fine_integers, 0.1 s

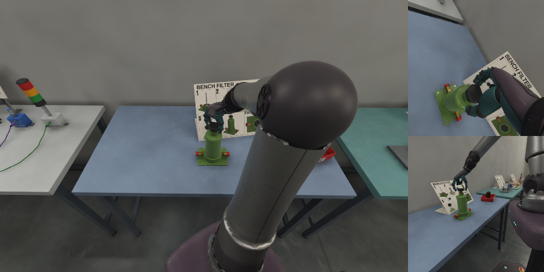R 475 -177 220, -1 0 -100, 99 15 -1, 60, tips 15 9 124, 24 84 126, 7 84 125, -10 40 66, -21 39 59. Base. Camera 12 116 742, 60 -32 -73, -47 -88 0
47519,-17672,21984,-20430,-23767,135,6038,1507,881,12437,2366,8426,12577,654,8411,12527,-973,4048,6595,-2097,3941,5942,0,0,0

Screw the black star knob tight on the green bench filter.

47487,-17710,22037,-13123,-28555,6,6010,1491,816,12439,2366,8407,12576,655,8402,12529,-976,4048,6595,-2072,3938,5946,-4,11,1
